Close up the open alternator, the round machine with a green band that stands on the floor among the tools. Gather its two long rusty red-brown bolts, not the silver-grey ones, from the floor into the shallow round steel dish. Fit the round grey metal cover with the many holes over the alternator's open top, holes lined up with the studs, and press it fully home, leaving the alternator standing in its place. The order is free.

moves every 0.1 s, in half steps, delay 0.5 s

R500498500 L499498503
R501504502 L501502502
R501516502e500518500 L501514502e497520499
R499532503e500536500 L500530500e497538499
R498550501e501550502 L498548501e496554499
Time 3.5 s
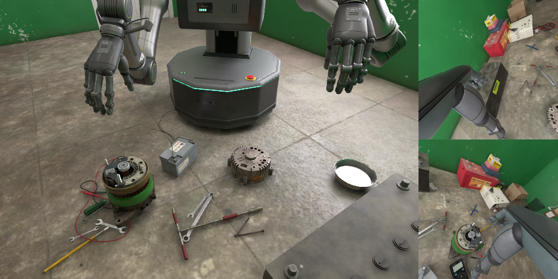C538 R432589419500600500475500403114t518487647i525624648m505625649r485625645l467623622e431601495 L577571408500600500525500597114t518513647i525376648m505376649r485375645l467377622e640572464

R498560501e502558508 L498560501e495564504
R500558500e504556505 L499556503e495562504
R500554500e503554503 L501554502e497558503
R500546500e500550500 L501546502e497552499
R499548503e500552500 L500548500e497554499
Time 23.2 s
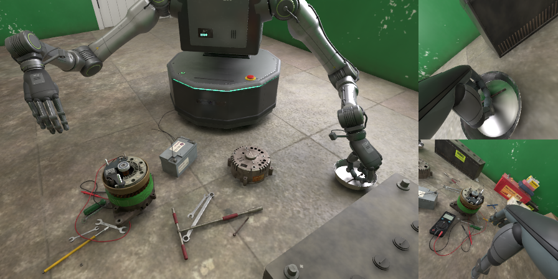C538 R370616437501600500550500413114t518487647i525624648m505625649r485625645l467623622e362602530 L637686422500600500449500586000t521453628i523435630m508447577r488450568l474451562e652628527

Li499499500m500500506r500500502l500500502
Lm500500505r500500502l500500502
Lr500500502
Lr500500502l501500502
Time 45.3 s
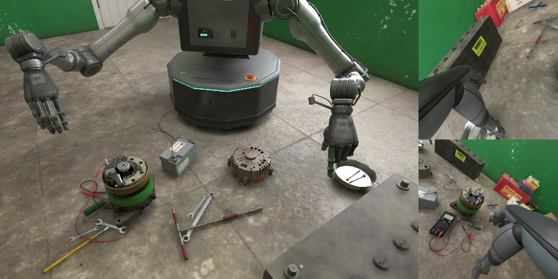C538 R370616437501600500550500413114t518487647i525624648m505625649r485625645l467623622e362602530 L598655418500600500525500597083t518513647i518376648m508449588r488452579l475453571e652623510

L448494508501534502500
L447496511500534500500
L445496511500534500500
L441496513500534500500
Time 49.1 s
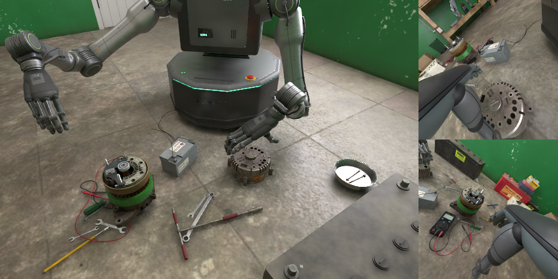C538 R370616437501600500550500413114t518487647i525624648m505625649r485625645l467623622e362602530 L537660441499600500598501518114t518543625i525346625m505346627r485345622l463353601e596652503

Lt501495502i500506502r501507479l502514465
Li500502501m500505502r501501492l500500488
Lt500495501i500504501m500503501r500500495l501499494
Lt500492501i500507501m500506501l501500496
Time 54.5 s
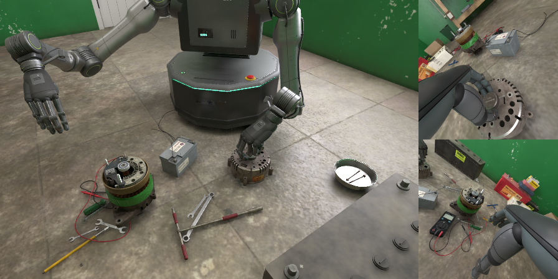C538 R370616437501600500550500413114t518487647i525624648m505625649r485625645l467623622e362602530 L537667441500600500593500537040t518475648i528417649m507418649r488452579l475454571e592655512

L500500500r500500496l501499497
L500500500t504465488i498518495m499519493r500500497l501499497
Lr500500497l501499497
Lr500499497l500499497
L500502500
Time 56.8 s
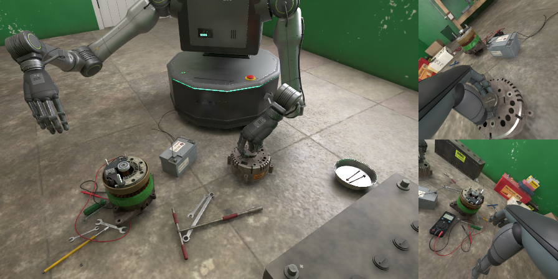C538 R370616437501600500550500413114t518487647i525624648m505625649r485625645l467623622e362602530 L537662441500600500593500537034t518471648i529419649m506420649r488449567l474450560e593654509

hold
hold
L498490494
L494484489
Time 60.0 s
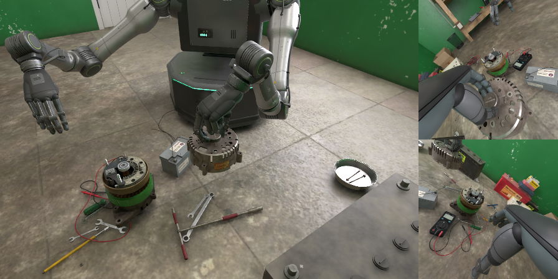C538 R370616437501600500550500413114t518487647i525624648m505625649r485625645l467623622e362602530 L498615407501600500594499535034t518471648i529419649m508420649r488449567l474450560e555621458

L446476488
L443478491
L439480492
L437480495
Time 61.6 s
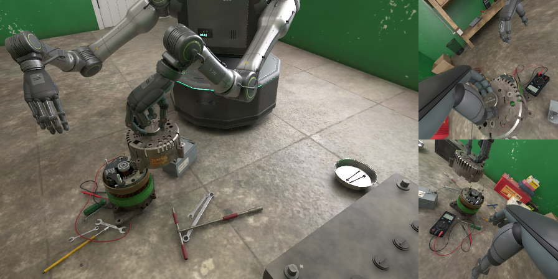C538 R370616437501600500550500413114t518487647i525624648m505625649r485625645l467623622e362602530 L453603400502600500594498535034t518471648i529419649m508420649r488449567l474450560e522598456

L434498492
L450500495
L472502497
L487506498
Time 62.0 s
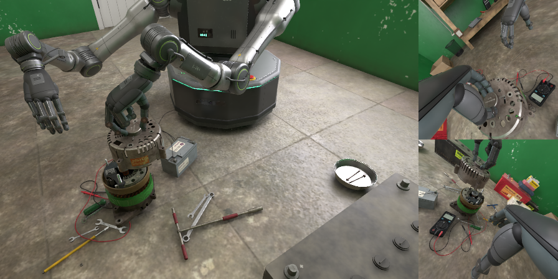C538 R370616437501600500550500413114t518487647i525624648m505625649r485625645l467623622e362602530 L440602399502600500594498534034t518471648i529419649m508420649r488449567l474450560e515590456

L496510499
L500512500
L501508502
hold
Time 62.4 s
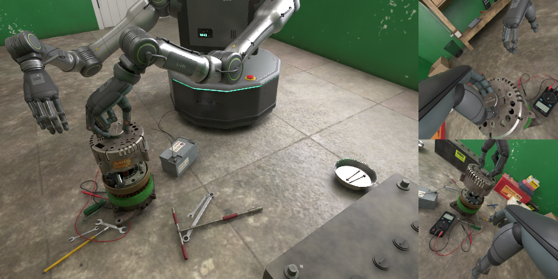C538 R370616437501600500550500413114t518487647i525624648m505625649r485625645l467623622e362602530 L430604398502600500594498534034t518471648i529419649m508420649r488449567l474450560e510583457

hold
Lt504465488
hold
L502494499
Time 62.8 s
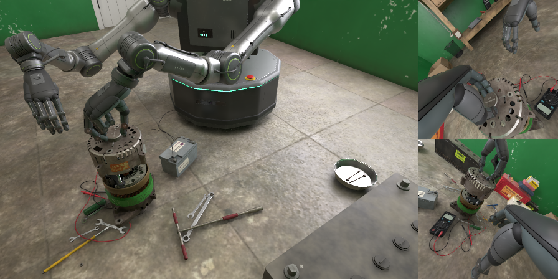C538 R370616437501600500550500413114t518487647i525624648m505625649r485625645l467623622e362602530 L429606398501600499594499535034t518471648i529419649m508420649r488449567l474450560e510584458

hold
L502496499
L502498499
L502502499499498498500
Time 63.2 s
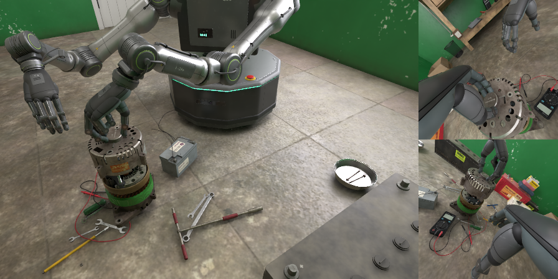C538 R370616437501600500550500413114t518487647i525624648m505625649r485625645l467623622e362602530 L429607398501600499594499535034t518471648i529419649m508420649r488449567l474450560e510584458

L502504499
L500506500
L500510500
L500514500
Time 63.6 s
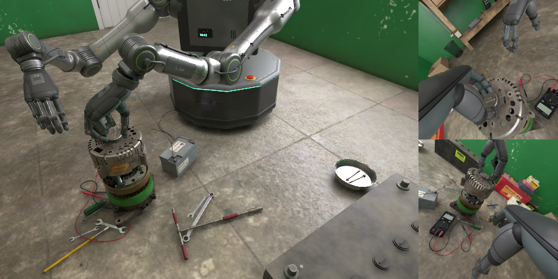C538 R370616437501600500550500413114t518487647i525624648m505625649r485625645l467623622e362602530 L429607398501600499594499535034t518471648i529419649m508420649r488449567l474450560e510584458

L500518500
L500518500
L501518502
L501518502
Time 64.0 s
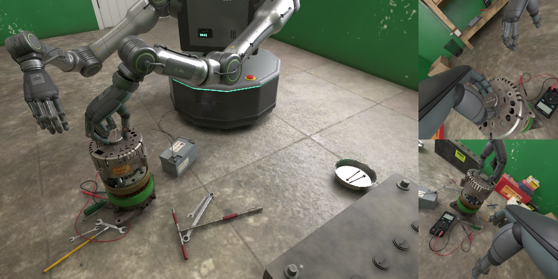C538 R370616437501600500550500413114t518487647i525624648m505625649r485625645l467623622e362602530 L429609398502600499593498535034t518471648i529419649m508420649r488449567l474450560e510585458

L501518502
L501516502
L503514501
L503510501
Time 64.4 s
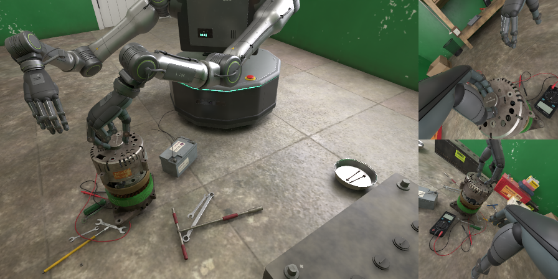C538 R370616437501600500550500413114t518487647i525624648m505625649r485625645l467623622e362602530 L429613397502600499594498535034t518471648i529419649m508420649r488449567l474450560e510587459

L503506501
L501502502
hold
hold
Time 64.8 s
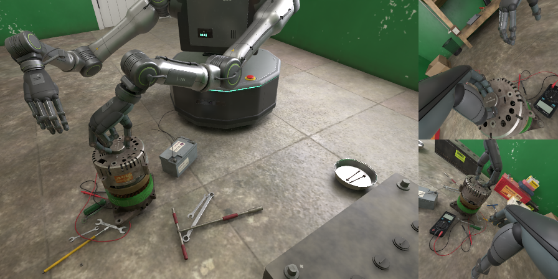C538 R370616437501600500550500413114t518487647i525624648m505625649r485625645l467623622e362602530 L429617398502600499593498535034t518471648i529419649m508420649r488449567l474450560e510589460

hold
hold
hold
hold
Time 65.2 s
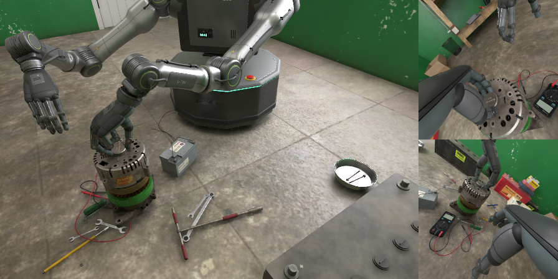C538 R370616437501600500550500413114t518487647i525624648m505625649r485625645l467623622e362602530 L429619398502600499593498535034t518471648i529419649m508420649r488449567l474450560e510590460

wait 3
L503496501
L503500501
L503502501
L500502500
L501502502
L501502502
L501502502
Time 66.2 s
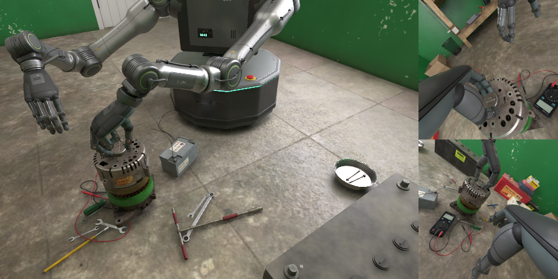C538 R370616437501600500550500413114t518487647i525624648m505625649r485625645l467623622e362602530 L429620398502600499593498535034t518471648i529419649m508420649r488449567l474450560e510590460

L501500502
L501500502
L501502502
L500502500
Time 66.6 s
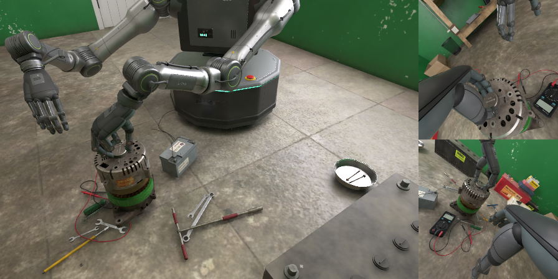C538 R370616437501600500550500413114t518487647i525624648m505625649r485625645l467623622e362602530 L429621398502600499593498535034t518471648i529419649m508420649r488449567l474450560e510591461

L500502500
L501502502
L501502502
L501502502
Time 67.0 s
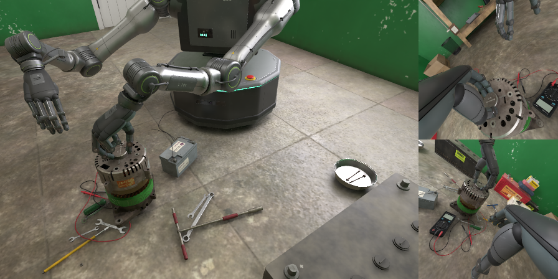C538 R370616437501600500550500413114t518487647i525624648m505625649r485625645l467623622e362602530 L429622398502600499594498535034t518471648i529419649m508420649r488449567l474450560e510592461

L502502499
L502502499
L502502499
L501502502
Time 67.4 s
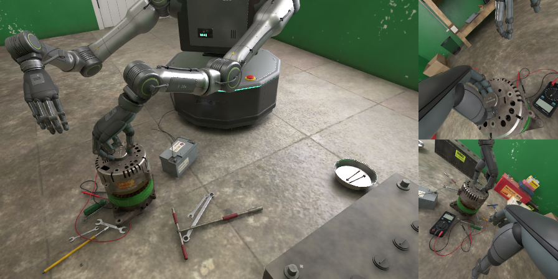C538 R370616437501600500550500413114t518487647i525624648m505625649r485625645l467623622e362602530 L429624398502600499594498535034t518471648i529419649m508420649r488449567l474450560e510592461

L501502502
L501502502
L501502502
L501502502
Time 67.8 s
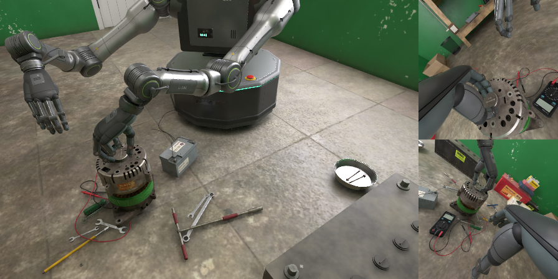C538 R370616437501600500550500413114t518487647i525624648m505625649r485625645l467623622e362602530 L429625398502600499594498535034t518471648i529419649m508420649r488449567l474450560e510593461

L501502502t502465488
L500502500
L500502500
L500502500
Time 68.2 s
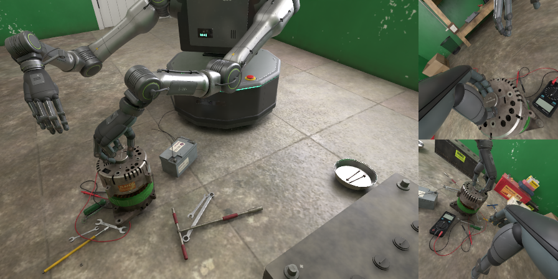C538 R370616437501600500550500413114t518487647i525624648m505625649r485625645l467623622e362602530 L429627398502600499593498535034t518471648i529419649m508420649r488449567l474450560e511593462

L501500502
L503500501
L503500501
L502502499
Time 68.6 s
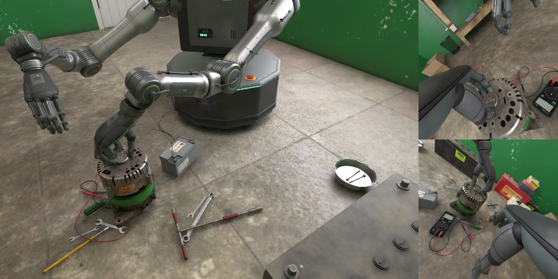C538 R370616437501600500550500413114t518487647i525624648m505625649r485625645l467623622e362602530 L429628398502600499593498535034t518471648i529419649m508420649r488449567l474450560e510594462

L500502500
L500502500
L501502502
L501502502
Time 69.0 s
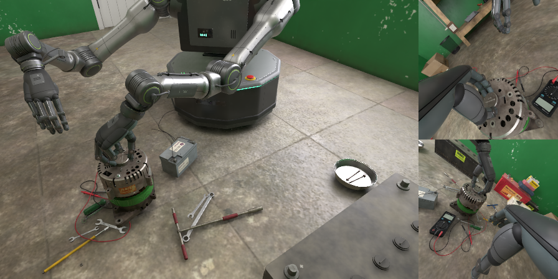C538 R370616437501600500550500413114t518487647i525624648m505625649r485625645l467623622e362602530 L429630398502600499594498535034t518471648i529419649m508420649r488449567l474450560e511595462

L501502502
L501506502
L501508502
L501494502
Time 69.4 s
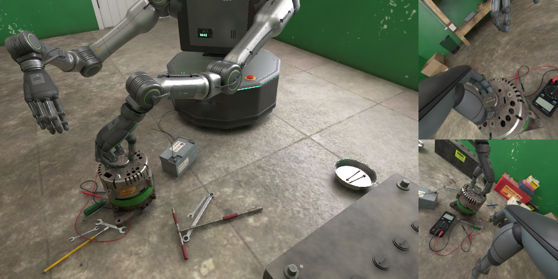C538 R370616437501600500550500413114t518487647i525624648m505625649r485625645l467623622e362602530 L429631398502600499594498535034t518471648i529419649m508420649r488449567l474450560e511595462

L503494501
hold
hold
hold
hold
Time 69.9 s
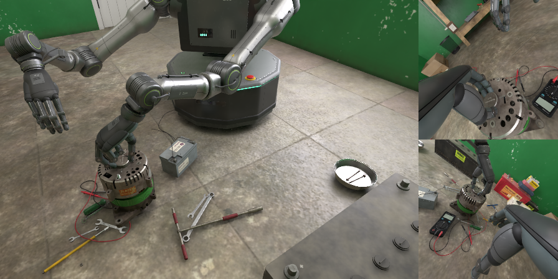C538 R370616437501600500550500413114t518487647i525624648m505625649r485625645l467623622e362602530 L429631398502600499594499535034t518471648i529420649m508420649r488449567l474450560e511595463

hold
L502500499
L502506499
L502512499500498500500
L503514501
L503516503t504465488
L503516503499500498500
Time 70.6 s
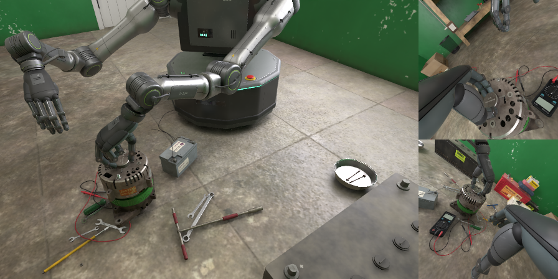C538 R370616437501600500550500413114t518487647i525624648m505625649r485625645l467623622e362602530 L429631398502600499594498535034t518471648i529420649m508420649r488449567l474450560e511595463

hold
L503518503
hold
hold
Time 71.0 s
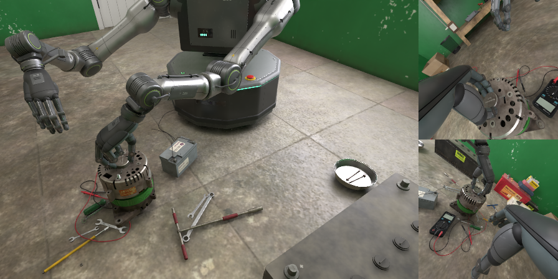C538 R370616437501600500550500413114t518487647i525624648m505625649r485625645l467623622e362602530 L429632398502600498593499536034t518471648i529420649m508420649r488449567l474450560e511595463

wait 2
L505520503
hold
L505518503
Li497516496
hold
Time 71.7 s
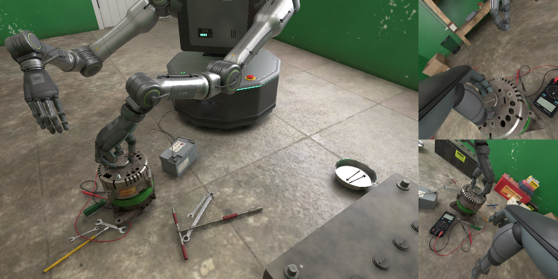C538 R370616437501600500550500413114t518487647i525624648m505625649r485625645l467623622e362602530 L428632398502600498593499536034t518471648i529420649m508420649r488449567l474450560e510595463

hold
L505520503
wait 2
L505520503502500499500
L505526503
L505532503
L508534504502500499500
L508536504504500501500
L508538504
L508538504
L508540506
hold
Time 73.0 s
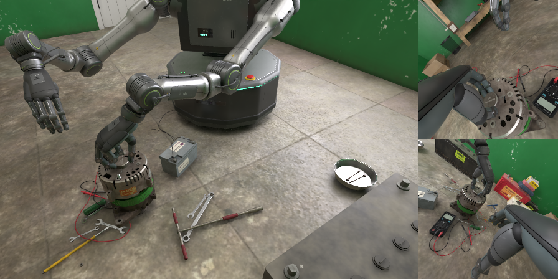C538 R370616437501600500550500413114t518487647i525624648m505625649r485625645l467623622e362602530 L428632398502600498593499536034t518471648i529420649m508420649r488449567l474450560e511595463

hold
hold
L508542504
hold
hold
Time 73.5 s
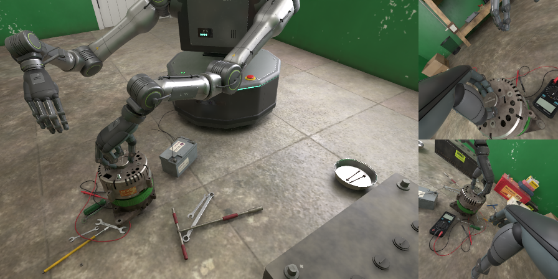C538 R370616437501600500550500413114t518487647i525624648m505625649r485625645l467623622e362602530 L428632398501600498593500536034t518471648i529420649m508420648r488449567l474450560e511595463

L508540506
hold
hold
hold
hold
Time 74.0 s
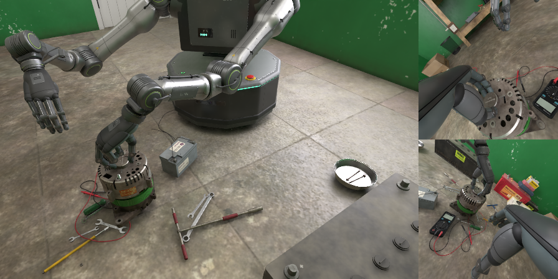C538 R370616437501600500550500413114t518487647i525624648m505625649r485625645l467623622e362602530 L428632397501600499594500535034t518472648i529420649m508420648r488449567l474450560e511595463

L508542506
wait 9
L510546505
L510550505
L511552507
L513554506504500499500
L513556506
L513556506
hold
hold
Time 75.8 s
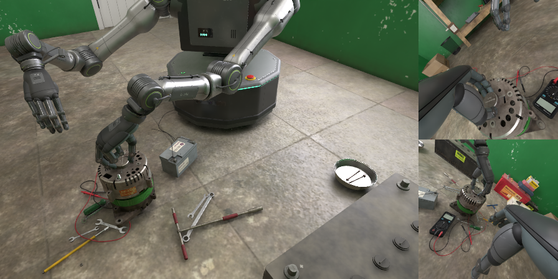C538 R370616437501600500550500413114t518487647i525624648m505625649r485625645l467623622e362602530 L428632398500600498594500535034t518471648i529420649m508420648r488449567l474450560e511596463

L513556506503500497500
hold
L513558506
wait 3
L513556506
hold
hold
L513558506
